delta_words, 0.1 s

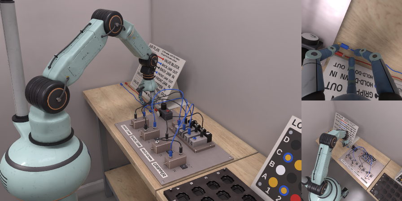R -24 720 1438, -2 100 3, -45 -3 89, 33, tips 0 -43 147, 13 8 146, -14 8 146. Camera 755, -1 44 90, 100 2 0

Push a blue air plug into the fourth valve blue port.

R right 1 down 8 close 1t500500500i500500500m500500500
